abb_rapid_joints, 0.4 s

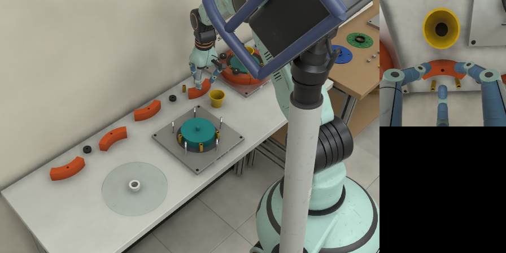R joints 26 38 90 4 45 -77, 487 -240 904, 0 0 -100, 66 75 0, 46, tips 0 -31 147, 27 16 146, -27 16 147. Torso joints 288. Base. Camera -211 755 1932, 42 -55 -72, -79 -61 1
MoveAbsJ [25.5,38.5,90.1,4.3,45.0,-77.3], vmax, fine, tool0;
g_MoveTo 46.2;
Set_thumb [0.0,-30.8,146.7];
Set_index [27.1,15.5,146.4];
Set_middle [-27.2,15.6,146.7];
Set_torso [287.7];
Set_base [0.0,0.0,0.0];

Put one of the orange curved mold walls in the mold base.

MoveAbsJ [25.5,39.8,90.0,4.4,43.8,-77.9], vmax, fine, tool0;
g_MoveTo 46.3;
Set_thumb [0.0,-30.7,146.6];
Set_index [27.0,15.6,146.4];
Set_middle [-27.1,15.6,146.7];
Set_base [0.0,-0.1,0.0];
